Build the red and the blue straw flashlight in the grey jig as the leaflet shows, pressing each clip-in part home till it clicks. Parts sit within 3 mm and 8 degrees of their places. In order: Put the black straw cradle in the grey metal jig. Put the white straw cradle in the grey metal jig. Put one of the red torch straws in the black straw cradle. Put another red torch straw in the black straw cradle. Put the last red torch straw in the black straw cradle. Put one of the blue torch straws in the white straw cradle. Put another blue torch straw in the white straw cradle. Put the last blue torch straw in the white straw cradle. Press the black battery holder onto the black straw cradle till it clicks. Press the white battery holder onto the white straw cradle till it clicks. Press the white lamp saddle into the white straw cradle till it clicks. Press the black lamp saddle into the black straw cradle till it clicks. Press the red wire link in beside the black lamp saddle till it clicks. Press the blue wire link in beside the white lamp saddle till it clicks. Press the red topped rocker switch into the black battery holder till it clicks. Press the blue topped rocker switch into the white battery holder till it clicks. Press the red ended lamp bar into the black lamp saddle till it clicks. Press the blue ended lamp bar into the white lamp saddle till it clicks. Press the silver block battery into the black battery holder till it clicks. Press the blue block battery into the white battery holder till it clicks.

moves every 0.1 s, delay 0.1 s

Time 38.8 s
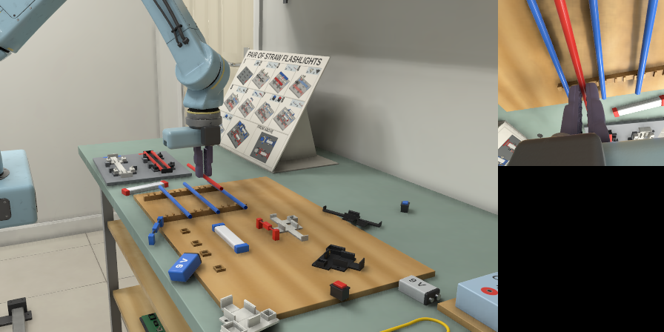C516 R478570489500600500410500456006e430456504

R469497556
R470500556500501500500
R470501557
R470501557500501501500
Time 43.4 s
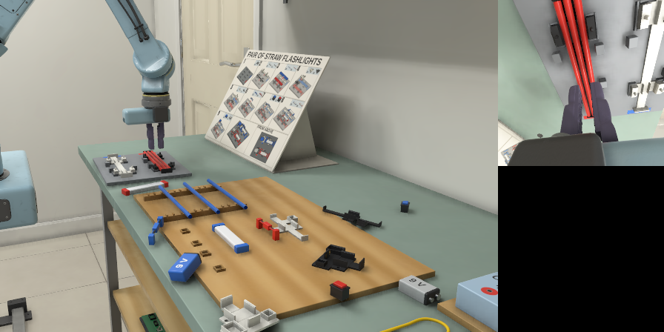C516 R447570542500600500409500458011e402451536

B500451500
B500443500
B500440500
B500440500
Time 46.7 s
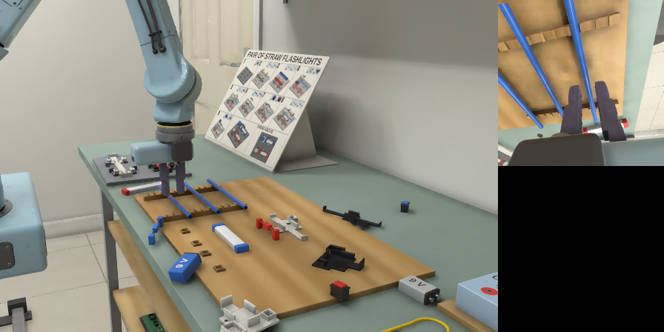C516 R468574469500600500410500455016e436448472

R499508499
R499505499
R499502499
R499501499
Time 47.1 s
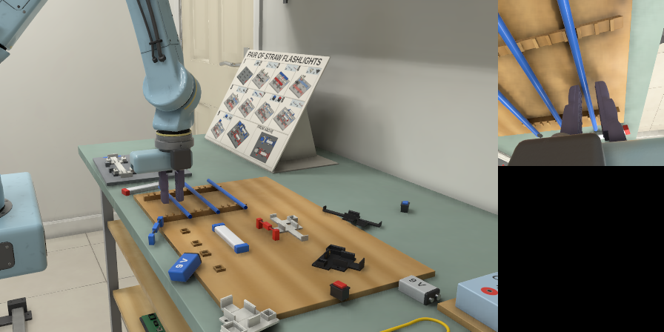C516 R467577469500600500410500456016e439450471

hold
hold
R500500500500500500484
hold
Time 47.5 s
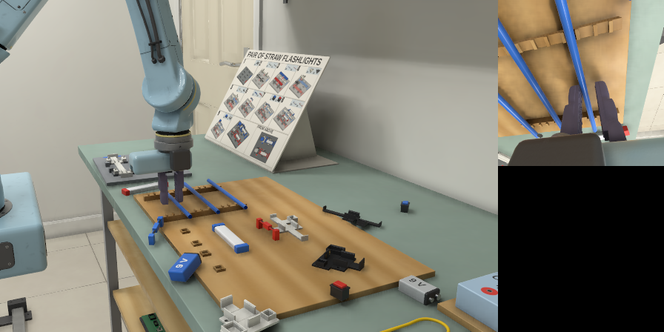C516 R467578468500600500410500455016e439450471

hold
hold
hold
hold
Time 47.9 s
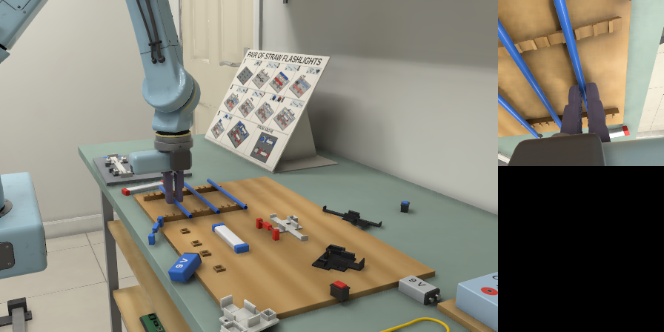C516 R467578468500600500410500456006e439450471

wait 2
R500493500
R498487502
R493485511
R488488522
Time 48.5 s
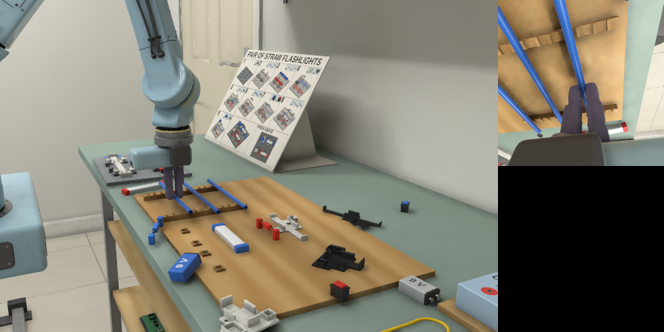C516 R467574469500600500410500456006e434447472

R479491536
R472493546500501500500
R468496553
R468498553500501500500
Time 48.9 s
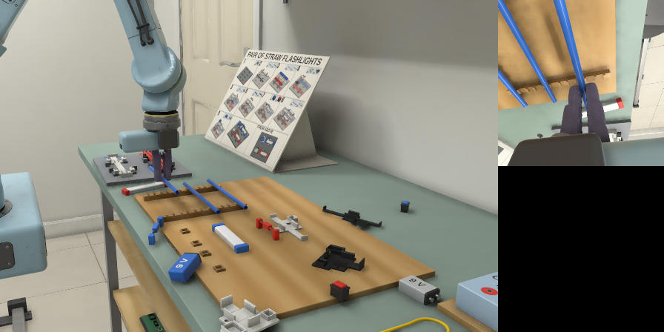C516 R457570486500600500410500456006e420445484

R468499553
R467500555500501500500
R467501556
R468501555501501500500
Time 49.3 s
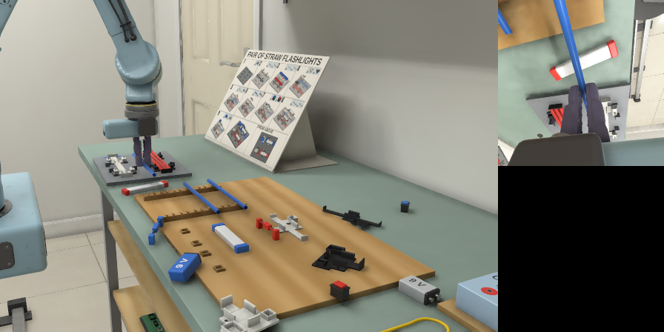C516 R443570509500600499409500458006e403448496

R471502551
R476503544
R480505536
R484507528
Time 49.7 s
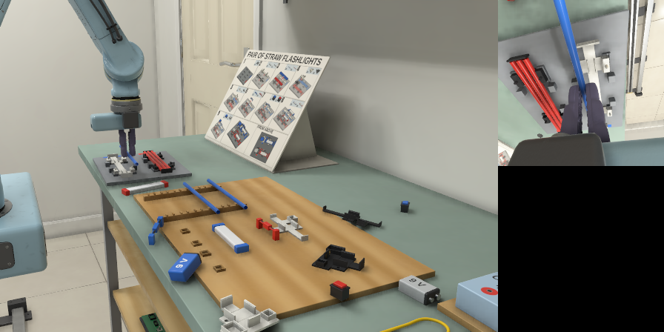C516 R432571528500600500409500458006e394452503

R490509517
R496509508
R499505503
hold
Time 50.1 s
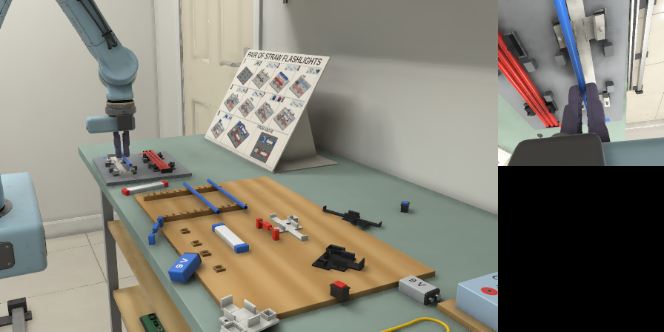C516 R427574536500600500409500458006e390456508

hold
hold
R500503501499501500500
R499505502
R499506502
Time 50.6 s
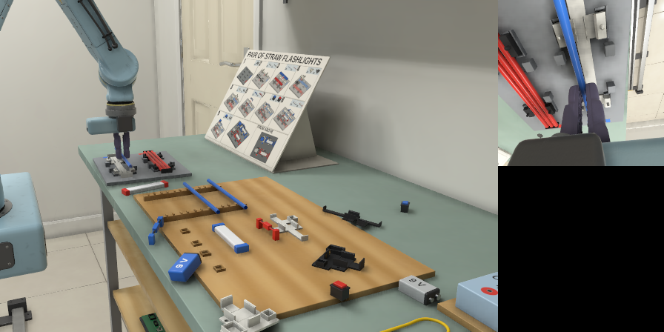C516 R427575536500600500409500459006e390457509

R500506501
R501505501
R500505501
R500505500
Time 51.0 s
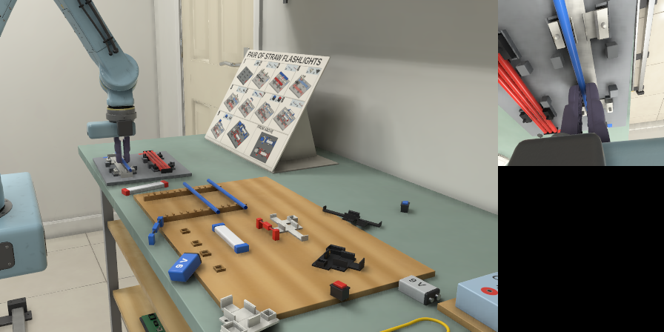C516 R427577537500600499409500459006e390458511

R500504499
hold
R499501500
hold
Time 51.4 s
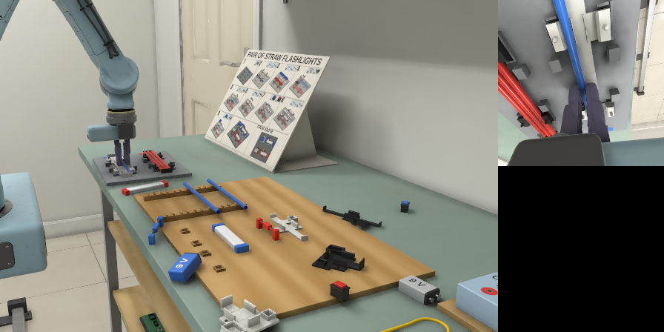C516 R427579537500600500409500459006e391459511

R500500500
R500500500500500500514
R500500500500500500505
hold
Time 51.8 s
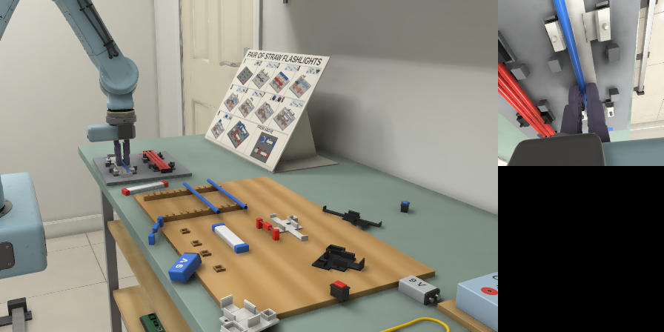C516 R427579537500600500409500459012e391459511

hold
hold
R501498500
R501496500
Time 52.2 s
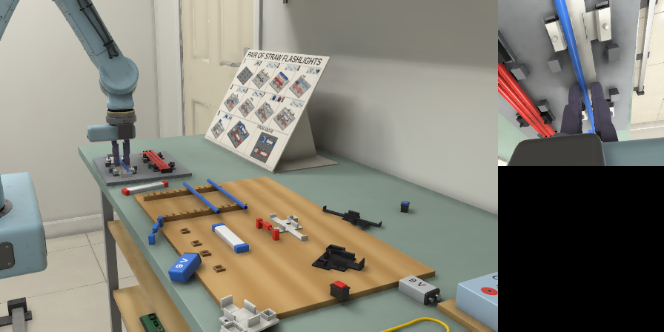C516 R427579537500600500409500459011e391459511

R501490500
R501484499
R507482492
R515484482
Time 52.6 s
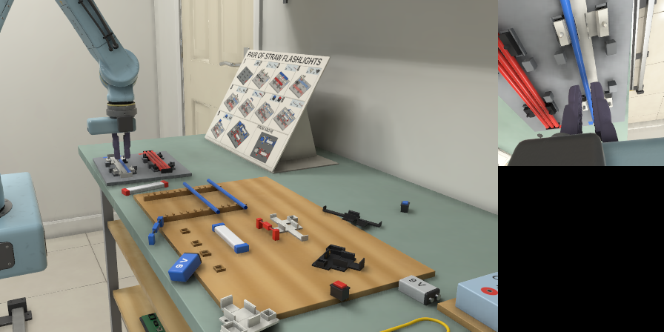C516 R427574537500600500409500459011e390457509

R527488468
R536493456500499500511
R541496451
R541498450
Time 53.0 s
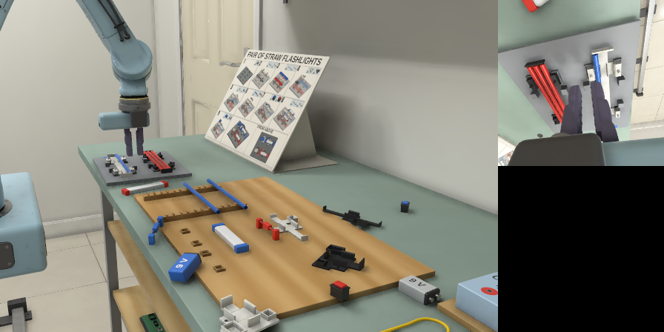C516 R440569521500600500409500458015e398451502

R541499449500499500500
R542499449
R541499451500499500500
R540500453
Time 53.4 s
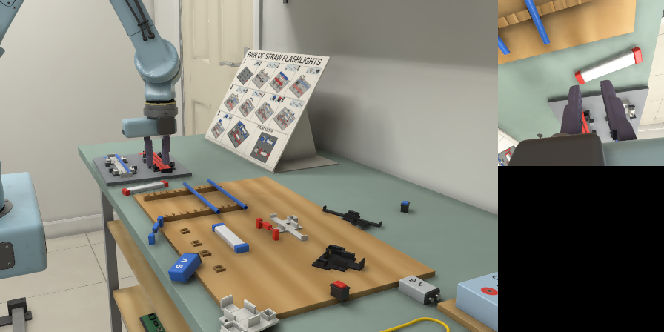C516 R458569500500600500410500457022e415448491

R539500456500499500500
R535501460
R528502467
R522503474
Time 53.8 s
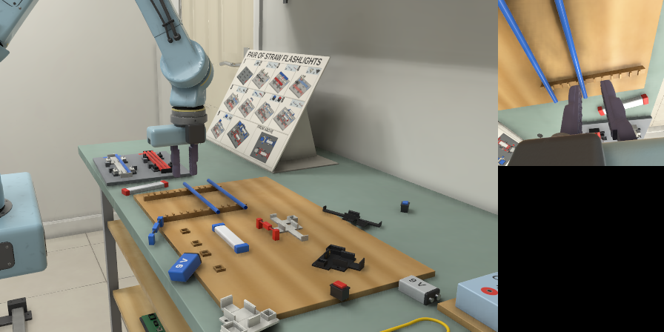C516 R474569481500600501410500456022e429449481

R514504483
R508505491
R503504496
hold
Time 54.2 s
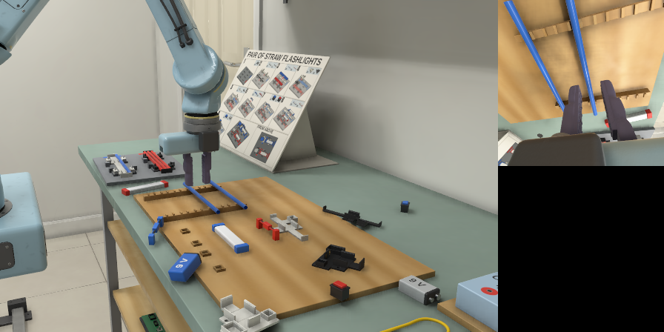C516 R480571475500600501410500456022e436451477

hold
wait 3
R500500501
hold
hold
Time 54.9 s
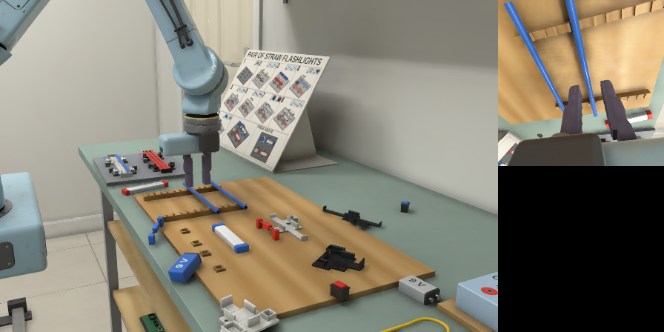C516 R479571475500600500410500456022e436451478

hold
R499504500500499500494
R499509500
R500510499
R500510499499500500504
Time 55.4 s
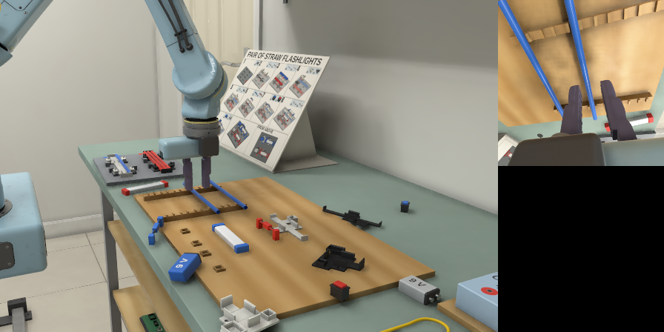C516 R479574475500600500411500455022e438452478

R499509499
R498508499
R498505499
hold
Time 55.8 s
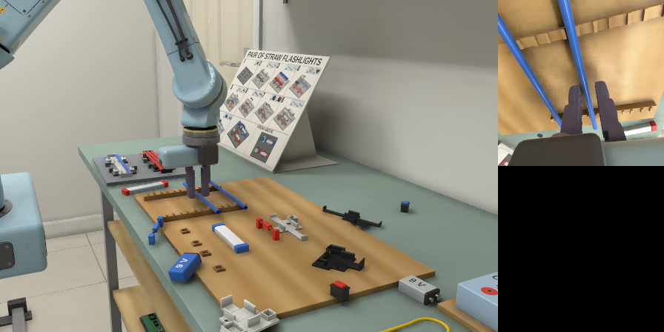C516 R479577474500600500411500455016e440454478

R500501500
R500500499500500500484
hold
hold
hold
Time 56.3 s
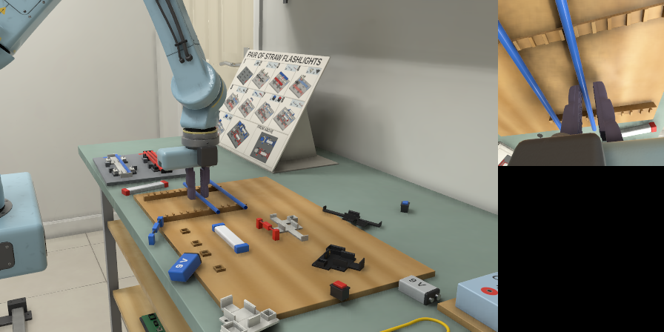C516 R479577474500600500411500455007e440454478

hold
hold
hold
hold
R500494500
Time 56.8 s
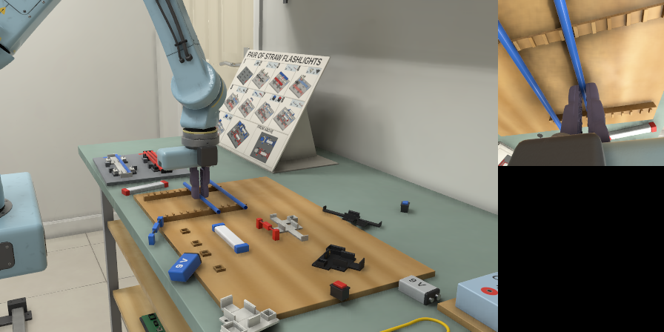C516 R479577474500600500411500455006e440454478

R498487502
R491485510
R482487520
R470491532
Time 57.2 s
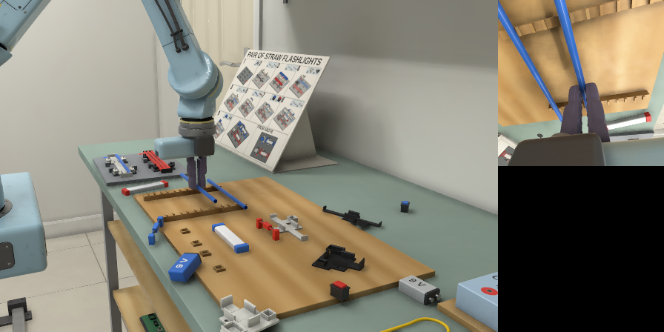C516 R476572477500600500411500455006e436451479

R461495541500501500500
R456497547
R454498550
R454499551500501500500
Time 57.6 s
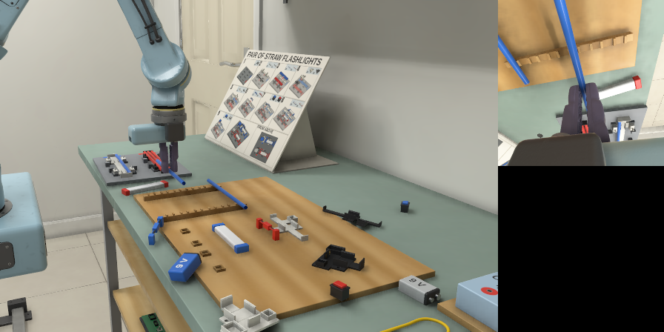C516 R459570495500600500410500456006e421448487

R455501551
R455501551
R456501548501501500500
R460501545
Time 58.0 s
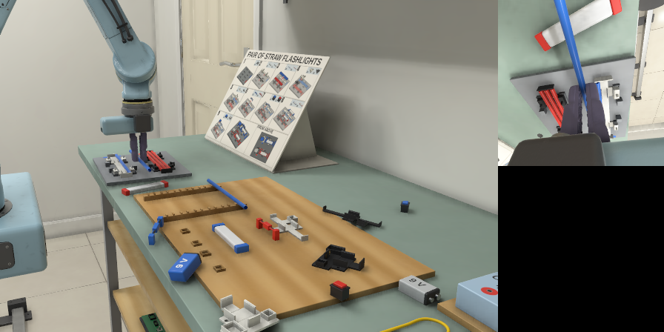C516 R439570517500600499410500457006e403449498

R464502540
R472503533
R478504526
R487508516
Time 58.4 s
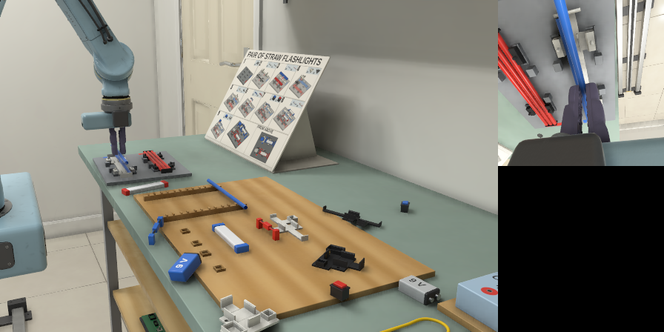C516 R424571534500600500409500458006e387453506

R493509507
R498507502
hold
hold
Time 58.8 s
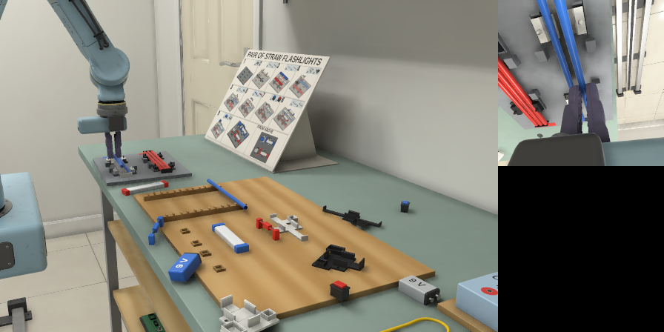C516 R422574536500600500409500458006e386455508

hold
R501502499
R501505498500501500500
R501507499
R500506499
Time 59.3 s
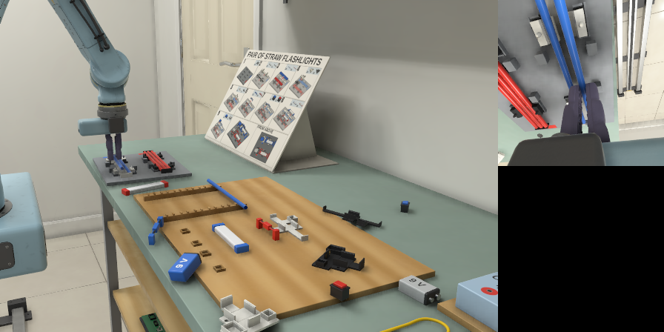C516 R422576536500600500409500459006e387456509

R500505499
R500505499
R500505500
R500504500
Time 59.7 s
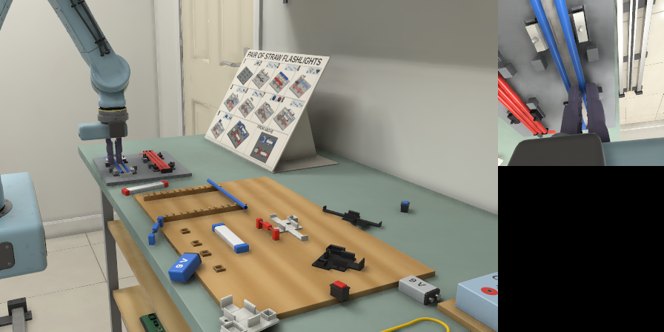C516 R422578536500600500409500459006e388458510

R500502500
hold
hold
R500500500500500500515
R500500500500500500505
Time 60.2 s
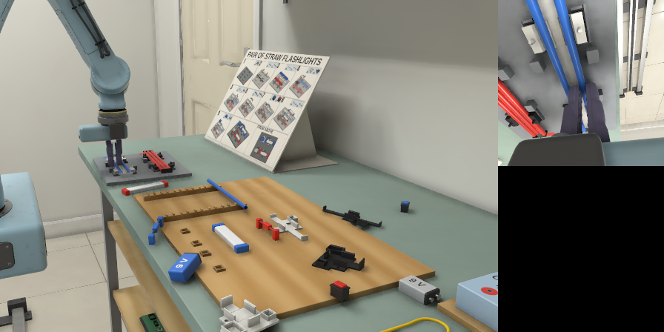C516 R422579536500600500409500459006e388458510

hold
hold
R500499500
R500498500
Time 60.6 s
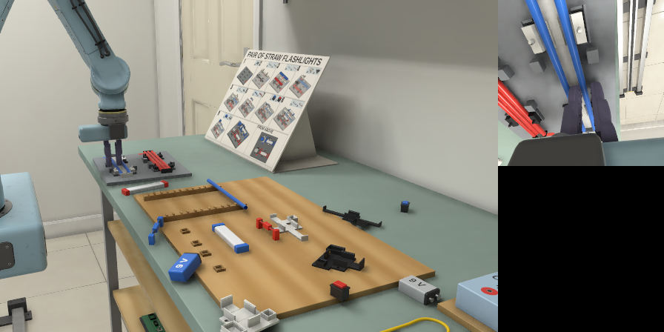C516 R422579536500600500409500459011e388458510

R500493500
R500487501
R504483497
R512484490
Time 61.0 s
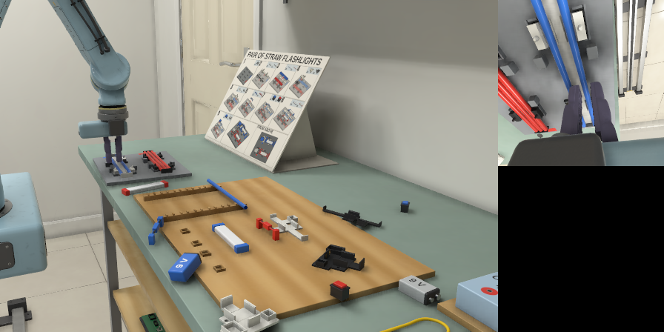C516 R422576536500600500409500459011e387456508

R524487480
R536491470
R545495465
R547499463500499500500
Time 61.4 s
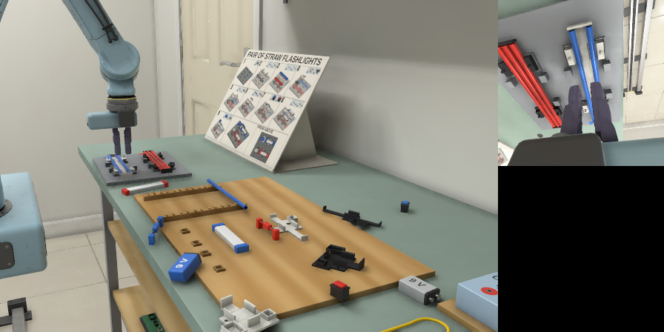C516 R432570528500600500409500459011e393451503

R547500462500499500511
R547501461500499500500
R548501461
R548499462499499500500
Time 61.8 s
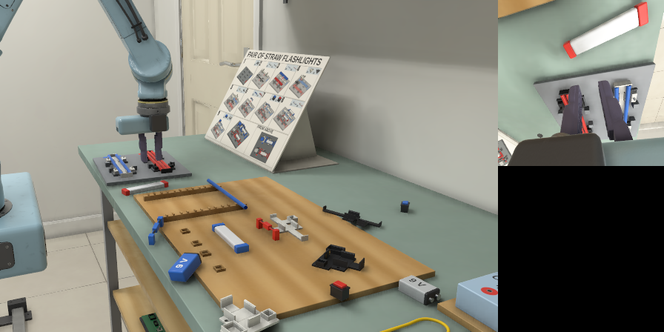C516 R455570509500600501410500457022e415450495

R548498463
R548500463500499500500
R545501465
R538500469
